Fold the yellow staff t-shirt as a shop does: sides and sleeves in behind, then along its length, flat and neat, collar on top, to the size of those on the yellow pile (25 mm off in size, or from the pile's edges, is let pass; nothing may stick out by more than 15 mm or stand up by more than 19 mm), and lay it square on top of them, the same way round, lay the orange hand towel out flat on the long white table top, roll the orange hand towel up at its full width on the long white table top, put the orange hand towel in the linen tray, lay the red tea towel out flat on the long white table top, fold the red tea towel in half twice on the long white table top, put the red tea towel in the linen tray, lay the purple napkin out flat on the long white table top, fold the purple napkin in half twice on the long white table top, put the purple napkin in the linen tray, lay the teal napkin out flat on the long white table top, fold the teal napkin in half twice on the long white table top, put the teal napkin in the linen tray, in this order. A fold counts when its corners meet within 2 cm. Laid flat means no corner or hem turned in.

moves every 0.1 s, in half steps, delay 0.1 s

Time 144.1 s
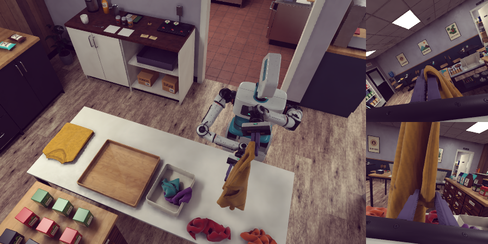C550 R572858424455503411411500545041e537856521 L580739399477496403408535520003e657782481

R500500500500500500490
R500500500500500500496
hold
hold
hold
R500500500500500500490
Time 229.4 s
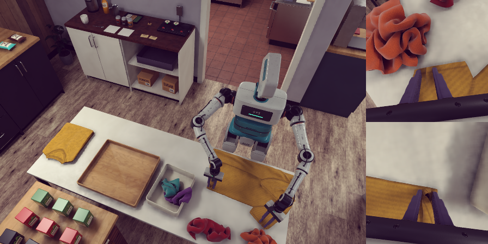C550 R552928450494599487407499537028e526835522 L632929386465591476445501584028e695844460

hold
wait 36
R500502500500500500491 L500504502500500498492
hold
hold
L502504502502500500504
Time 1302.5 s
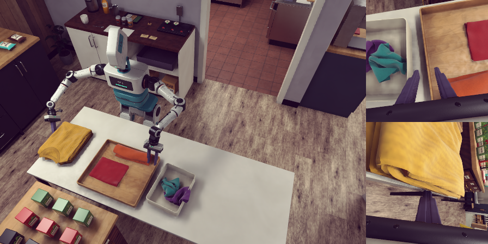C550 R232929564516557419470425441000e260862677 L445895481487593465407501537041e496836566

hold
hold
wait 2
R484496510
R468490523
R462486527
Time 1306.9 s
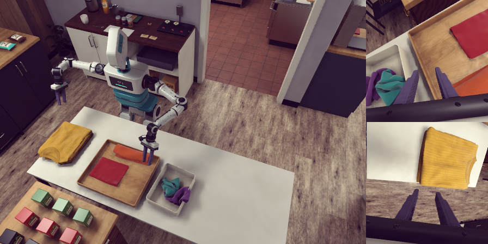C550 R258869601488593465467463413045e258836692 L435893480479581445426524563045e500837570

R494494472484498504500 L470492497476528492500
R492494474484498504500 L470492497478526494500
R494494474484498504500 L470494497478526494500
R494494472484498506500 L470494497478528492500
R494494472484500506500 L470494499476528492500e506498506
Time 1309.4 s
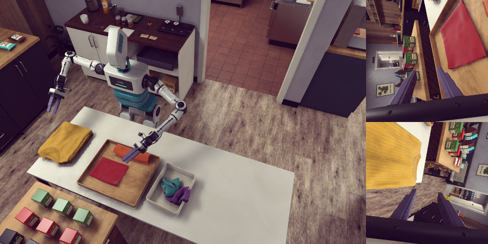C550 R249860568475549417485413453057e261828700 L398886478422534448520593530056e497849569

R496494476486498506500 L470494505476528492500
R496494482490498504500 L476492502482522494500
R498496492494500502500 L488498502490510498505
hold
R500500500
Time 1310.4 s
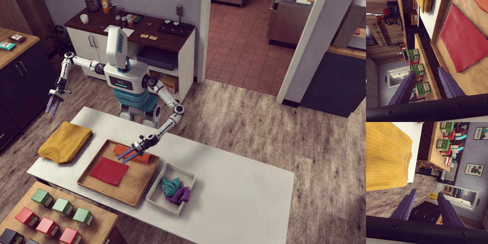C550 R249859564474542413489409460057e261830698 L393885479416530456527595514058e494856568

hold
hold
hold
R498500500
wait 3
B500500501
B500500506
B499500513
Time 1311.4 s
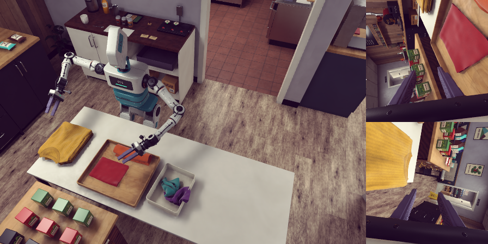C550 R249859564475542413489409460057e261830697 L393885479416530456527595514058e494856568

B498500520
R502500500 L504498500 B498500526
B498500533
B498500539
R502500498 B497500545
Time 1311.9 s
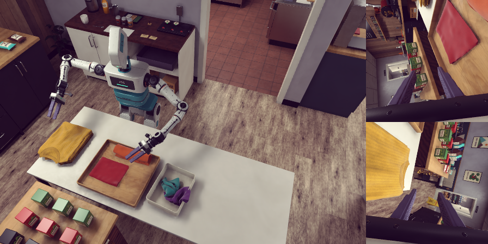C550 R259859551483542411493409459057e257830684 L412885480420530447525595516058e504855581

B496500551
L502500500 B496500556
B496500561
B496499565
B495499569
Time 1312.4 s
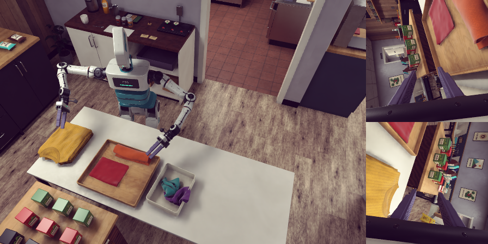C550 R286860527502542409502409458057e256830655 L450885490433530432521595521058e519856610

L500500502 B495500573
R502498500 B495500576
R504500500500498500500 B495500578
R500500500 B495499580
L500500500 B495499582
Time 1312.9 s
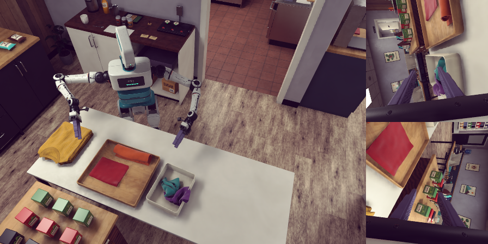C550 R328859505529542414514409460057e263830618 L496885516456530416514595527058e529856651

R500500500 B494500583
B494500584
L500500500500498500500 B494500583
B495499582
B495499581
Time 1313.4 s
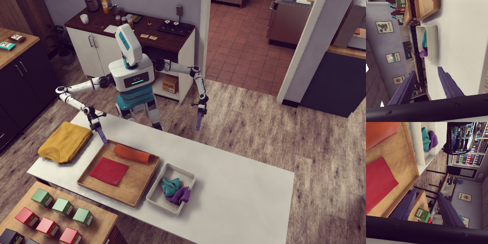C550 R381860495555542427526409467057e283831582 L536885559485530406505595530058e524855698

B495499579
B495500577
B495500574
B495500570
B495500566
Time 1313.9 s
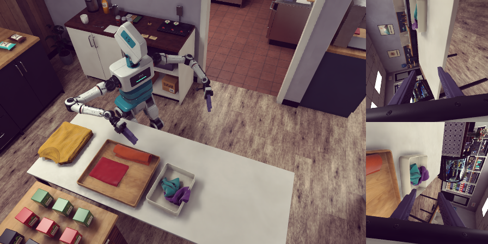C550 R430860501573542447534409476057e311831556 L560885608513530406496595530058e508855737

B496500562
R498500500 B497500557
L500500498 B497500552
B497500547
B497499541
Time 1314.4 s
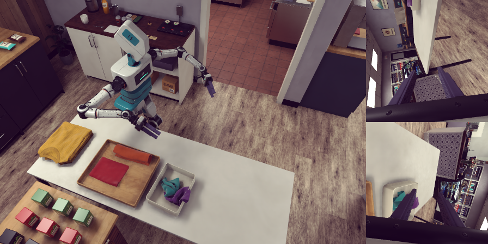C550 R464860515583542464539409484057e335830543 L567885648534530411489595528058e490855761

R498500498 L500500498 B497499534
B498500528
L500500498500502500500 B499501522
R500500500500502500500 B499500515
R498500498 L500500498 B499500508
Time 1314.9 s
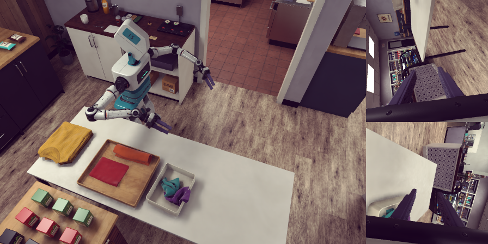C550 R480859525587542474540409488057e347830539 L568885669543530415487595527058e479856771

B501500502
B504500500
B508500500
B513500500
B518500500
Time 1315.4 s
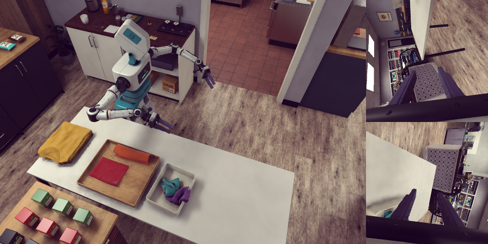C550 R483859525587542474540409488057e350830538 L570885669544530415486595527058e482856770

B522500500
B526500500
B530500500
B534500500
B538500500
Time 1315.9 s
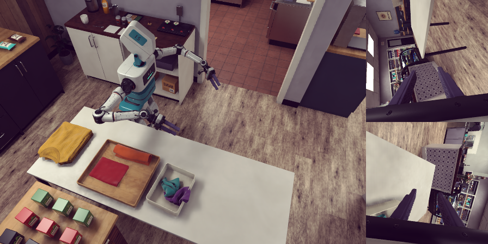C550 R496859519587542474540409488057e364830532 L583885664544530415486595527058e496856764

B542500500
B546500500
B550500500
B553500500
B556500500
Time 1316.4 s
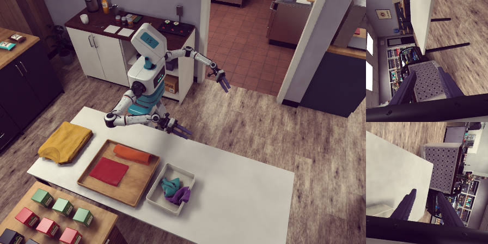C550 R519859510587542474540409488057e388830522 L606885654544530415486595527058e520856754

B559500500
B561500500
B564500500
B566500501
B568500501
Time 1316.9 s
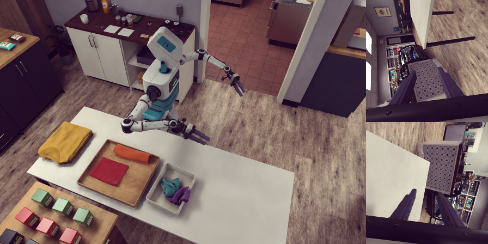C550 R550859497587542474540409488057e420830509 L637885642544530415486595527058e552856741

B570500500
B571500500
B572500500
B573500500
B574500500
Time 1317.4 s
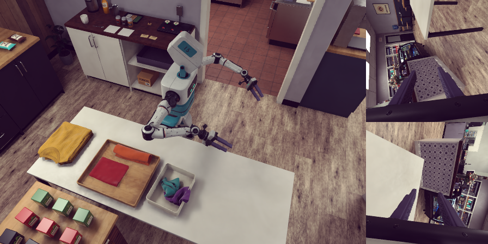C550 R587859483587542474540409488057e457830494 L674885627544530415486595527058e589856727

B574500500
B574500500
B574500500
B574500500
B573500500
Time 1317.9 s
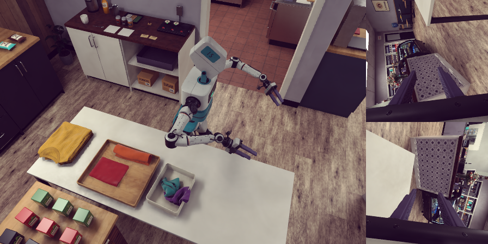C550 R625859467587542474540409488057e495830479 L712885612544530415486595527058e627856711

B572500500
B570500500
B568500500
B567500500
B565500500
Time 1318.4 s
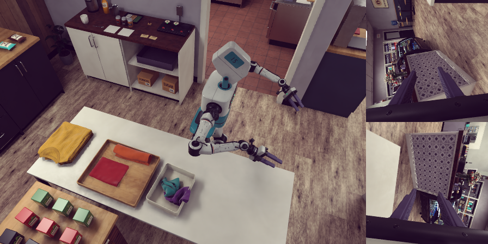C550 R661859453587542474540409488057e531830464 L748885597544530415486595527058e663856697

B562500500
B559500500
L498500500 B557500500
B554500500
B551500500
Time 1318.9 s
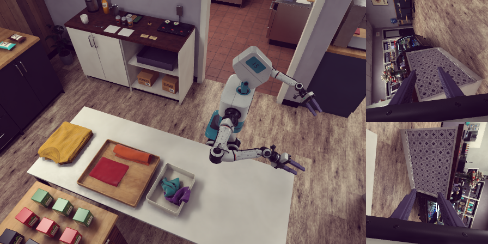C550 R692859440587542474540409488057e561830452 L779885584544530415486595527058e693856684

B547500500
B544500500
B540500500
B536500500
B531500500
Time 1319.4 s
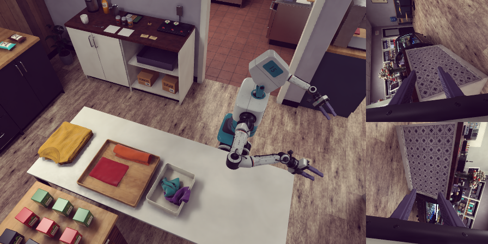C550 R715860431587542474540409488057e583830443 L802885575544530415486595527058e714856676

B527500500
B523500500
B519500500
B515500500
B510500500
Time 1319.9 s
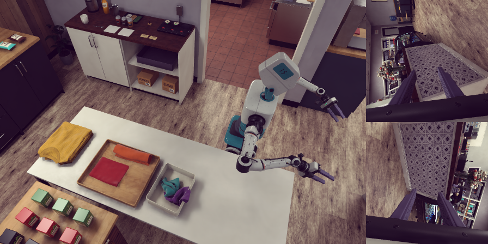C550 R727860426587542474540409488057e594830439 L814885570544530415486595527058e726856671

B505500500
hold
B500500496
B501500491
B501500485
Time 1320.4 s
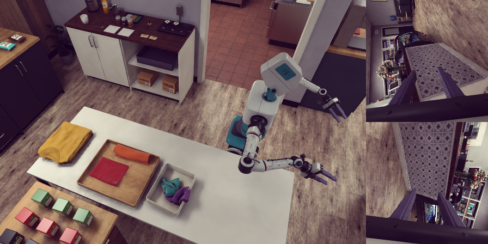C550 R728859425587542473540409488057e594830439 L815885568543530415486595527058e728856670

B501500480
L500498498 B501500475
R498500500 B501500470
B501500465
B501500460
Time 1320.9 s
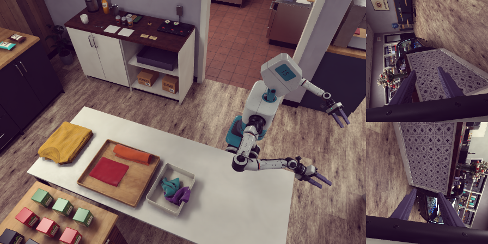C550 R714859416584542465539409484057e580830444 L815885551535530411489595528058e738856659

L500500500 B501500456
L500500498 B501500451
R498500498 B501500447
B501500443
B501500439
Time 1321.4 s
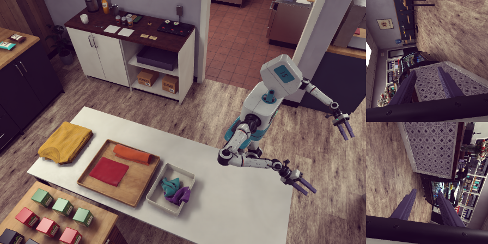C550 R685859404576542450535409478057e557829457 L809885518518530406494595530058e754856637

B502500436
B502500433
B502500429
L498500500 B502500426
B502500424
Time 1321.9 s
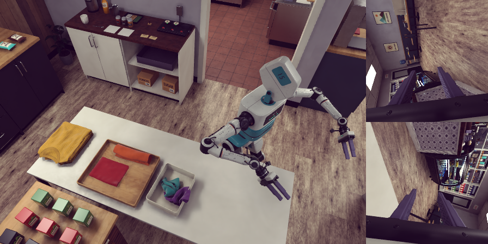C550 R641859397561542433528409469057e531829481 L791885475493530405502595530058e769856603

R500500500 B502500422
L500500500 B502500420
B502499418
B502499417
R498500500 B502500416
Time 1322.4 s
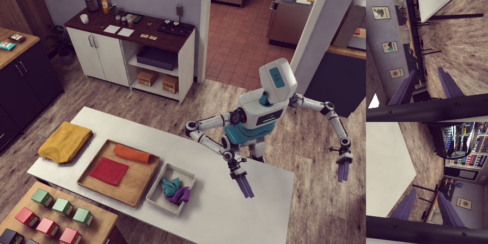C550 R589859403538542417518409462057e510829517 L755885431465530411511595528058e773856560

L500500500 B502500416
L500500500500500500500 B502500415
B502500415
B502500415
B502500416
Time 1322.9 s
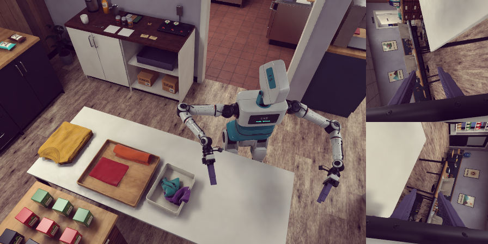C550 R539859426509542410504409459057e500829560 L705885400438530428520595523058e764856516

B502500417
B502500418
B502500420
B502500422
B502499424
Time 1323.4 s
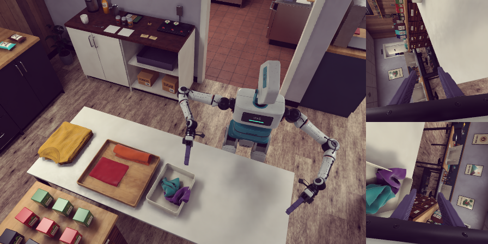C550 R500859463481542411491409459057e505829601 L649885386419530450526595516058e742856479

B502499427
B502500430
L502500500 B501500432
R502500498 B501500435
B502500439
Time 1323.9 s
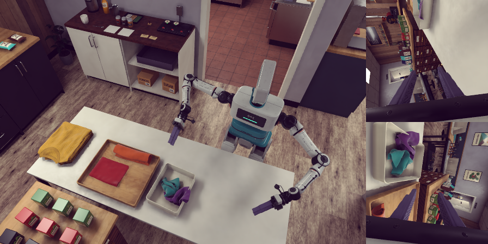C550 R477859504457542420481409463057e518829635 L600885389408530474529595508058e714856454

B502500444
L502500498 B501500448
B501500452
B501500456
R500500498 B501500460
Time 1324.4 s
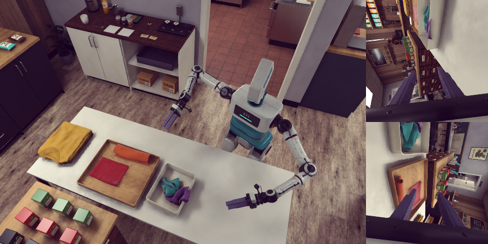C550 R467859537442542430473409468057e534829656 L565885400405530494530595502058e691856440

L502500500 B501500465
B501500470
B500500475
R500500498 B500500480
B501500485
